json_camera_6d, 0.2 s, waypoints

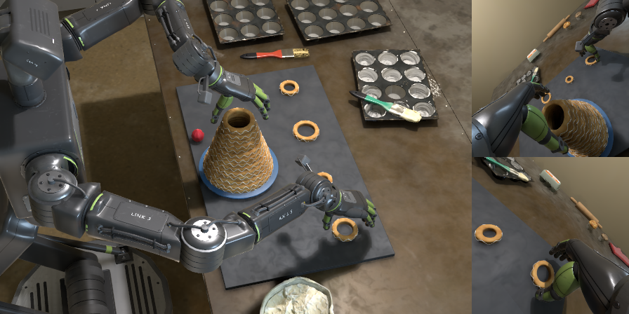R 266 153 1729, 2 63 78, 94 -27 19, 80, tips 15 -1 124, 21 94 126, 4 95 125, -13 95 122, -28 96 107. L 10 -96 1721, 2 63 77, -99 12 -7, 96, tips 15 15 121, 21 -109 122, 3 -109 124, -13 -110 120, -28 -107 100. Base. Camera 2288, 0 -63 -77
{"right": {"position": [0.266, 0.153, 1.729], "rotation": [-0.331, -0.730, 0.598, 0.943, -0.270, 0.192], "gripper": 0.080, "thumb": [0.015, -0.001, 0.124], "index": [0.021, 0.094, 0.126], "middle": [0.004, 0.095, 0.125], "ring": [-0.013, 0.095, 0.122], "little": [-0.028, 0.096, 0.107]}, "left": {"position": [0.010, -0.096, 1.721], "rotation": [0.135, 0.766, -0.628, -0.991, 0.117, -0.070], "gripper": 0.096, "thumb": [0.015, 0.015, 0.121], "index": [0.021, -0.109, 0.122], "middle": [0.003, -0.109, 0.124], "ring": [-0.013, -0.110, 0.120], "little": [-0.028, -0.107, 0.100]}, "base": [0.000, 0.000, 0.000]}

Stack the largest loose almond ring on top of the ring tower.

{"right": {"position": [0.266, 0.153, 1.729], "rotation": [-0.331, -0.730, 0.598, 0.943, -0.270, 0.192], "gripper": 0.080, "thumb": [0.015, -0.001, 0.124], "index": [0.021, 0.095, 0.126], "middle": [0.004, 0.094, 0.125], "ring": [-0.013, 0.094, 0.122], "little": [-0.028, 0.095, 0.107]}, "left": {"position": [0.021, -0.119, 1.704], "rotation": [0.135, 0.766, -0.628, -0.991, 0.116, -0.070], "gripper": 0.096, "thumb": [0.015, 0.013, 0.122], "index": [0.021, -0.106, 0.124], "middle": [0.004, -0.106, 0.126], "ring": [-0.013, -0.107, 0.122], "little": [-0.028, -0.103, 0.103]}, "base": [0.000, 0.000, 0.000]}
